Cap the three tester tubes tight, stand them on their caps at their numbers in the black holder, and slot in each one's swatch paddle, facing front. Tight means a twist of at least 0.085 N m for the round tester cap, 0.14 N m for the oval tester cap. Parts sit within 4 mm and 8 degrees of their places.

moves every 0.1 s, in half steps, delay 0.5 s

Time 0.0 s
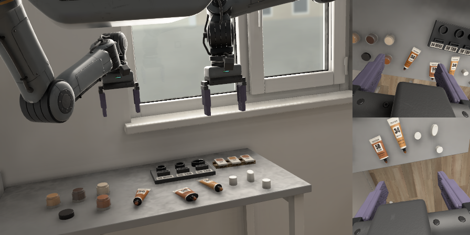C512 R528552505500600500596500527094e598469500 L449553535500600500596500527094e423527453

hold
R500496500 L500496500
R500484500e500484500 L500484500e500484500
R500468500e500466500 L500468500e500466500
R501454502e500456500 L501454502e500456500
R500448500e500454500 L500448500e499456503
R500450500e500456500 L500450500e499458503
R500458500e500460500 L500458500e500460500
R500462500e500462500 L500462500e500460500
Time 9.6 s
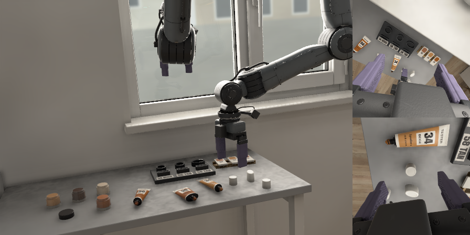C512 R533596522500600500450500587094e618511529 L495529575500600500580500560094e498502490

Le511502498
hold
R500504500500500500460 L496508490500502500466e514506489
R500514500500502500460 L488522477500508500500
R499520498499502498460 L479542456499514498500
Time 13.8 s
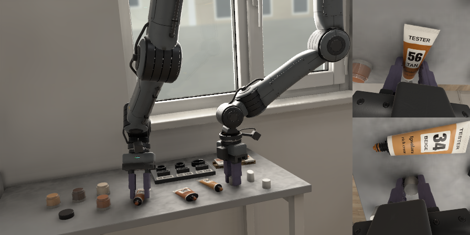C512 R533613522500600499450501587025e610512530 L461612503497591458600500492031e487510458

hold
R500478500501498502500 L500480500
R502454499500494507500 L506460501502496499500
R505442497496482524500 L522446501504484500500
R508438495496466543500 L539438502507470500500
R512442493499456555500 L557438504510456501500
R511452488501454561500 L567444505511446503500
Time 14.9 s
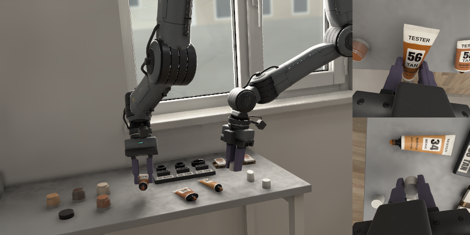C512 R534600521478597496436489576024e624509534 L467599504503593463600500509031e494511449

R514452491525470569500 L569450508514440503500
R516450492528474570500 L571450507514440503500
R518448491530478571500 L570450506515440502500
R521448492533484571500 L566450508515440502500
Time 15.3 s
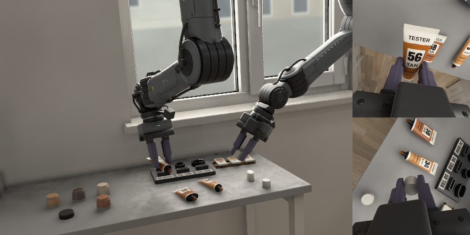C512 R537590519438577486428452551024e643500546 L482587505515596477586499551031e512511441

R522448491536490572500 L566448508514440503500
R521448492536494572500 L564448507514440503500
R511450491533500567500 L559452508515444502500
R496452490527504558500 L555456508514450500500
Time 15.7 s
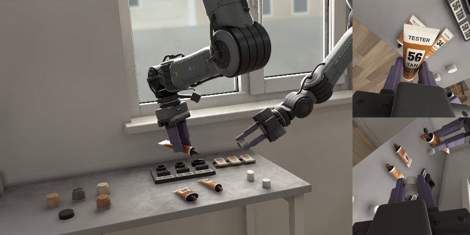C512 R540579517411541480455414524024e650494549 L498576507519598496554493584031e529507433

R481466488517504534500 L541468505510462501500
R469482491506502513500 L527478502506474501500
R475492497 L518486503504484500500
R485498498 L510492501502492499500e470502498
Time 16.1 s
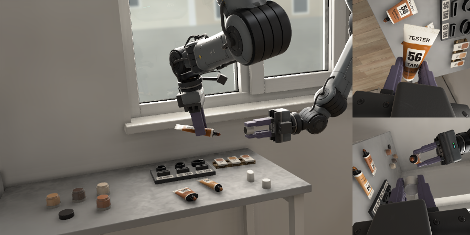C512 R544568515403496478505400497024e649497545 L512565509514598515512484598031e534500418

Le486502500
hold
hold
hold
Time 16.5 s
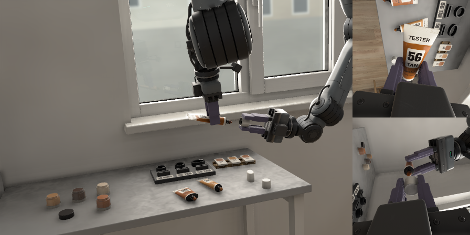C512 R540561513405477479526404487024e642501540 L520558509508597524486477596031e517500409

R487496499
R475492497
R472492496
R476494496
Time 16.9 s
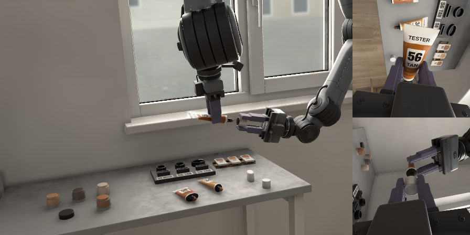C512 R539561513405477478526404487024e641502540 L521558510508597525484477596031e513500408

R479494497
R481494496497500499500
R486496497483496496500 L500500500504500500500
R494498499464492492500 L501500502508502502500
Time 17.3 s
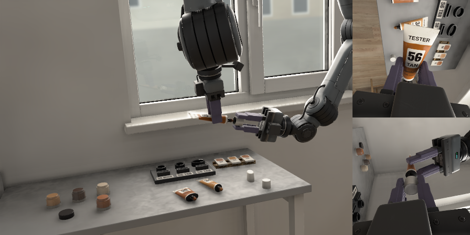C512 R535560512405477479526404487024e640502541 L521558510508597525484477596031e513500409

R501498497435486487500 L506500501514504503500
R496498498410480481500 L503500501521504503500
R497498495399476479500 L502500499524504504500
R498498497395476479500 L503500501522506505500
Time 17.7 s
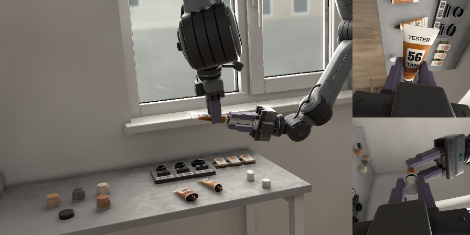C512 R531559512405477479525404490024e638503541 L521558510508596525484476596031e513500409

R496498498395476479500 L501500502522506505500
R496498498396476478500 L501500502524506504500
R499498498396476478500 L503500501524506504500
R499498498395476479500 L503498501521506503500
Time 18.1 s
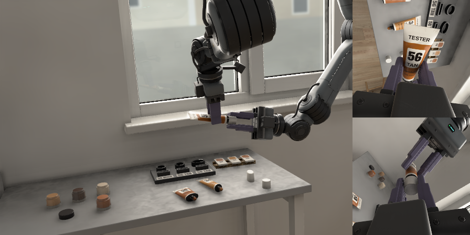C512 R531559512405478478511410543024e640503538 L521558510506593537487464593031e525494403

R499498498396476481500 L503498501521506503500
R497498499397476480500 L503500501522506505500
R497498499396476478500 L503500501524506504500
R499498498396476478500 L503500501521506503500
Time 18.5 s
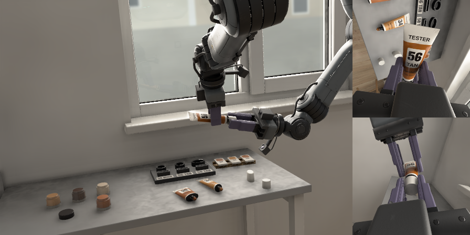C512 R531559512405478478486468594024e641503534 L521558510504585552493448585031e527487395

R497498499397476480500 L503500501521506503500
R497498499397476480500 L501500502522506505500
R497498499397476480500 L501500502522508505500
R499500498397476480500 L503500501522508505500
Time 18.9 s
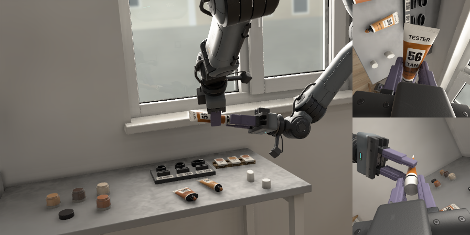C512 R531559511405478478470546584024e641503528 L521558510503575566498434575031e523483390

R497500499397476480500 L500500500522506505500
R497498499396476478500 L501500502522506505500
R497498499396476478500 L501500502522506505500
R497500499396476481500 L501502502522506505500
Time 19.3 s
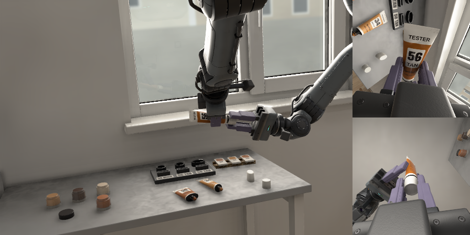C512 R531559511405478479473594520024e639504523 L521557510503563577503423563031e519481387

R497500499396476481500 L501502502520506506500
R497498499397476480500 L501500502521508503500
R497498499397476480500 L500500500521508503500
R497498499400476480500 L500500500519506504500
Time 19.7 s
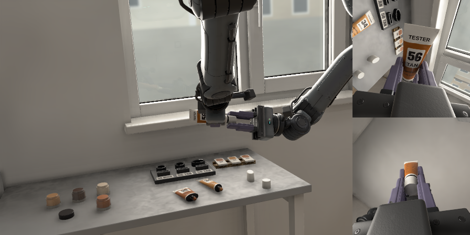C512 R531559511405478479493582444024e636506518 L521557510505549587509413548031e516481386

R498498501422480485500e493502500 L501500502517504504500
R498500501447488491515 L501502502511504503500
R500500500473494495514 L503502501506502501500
L500500500
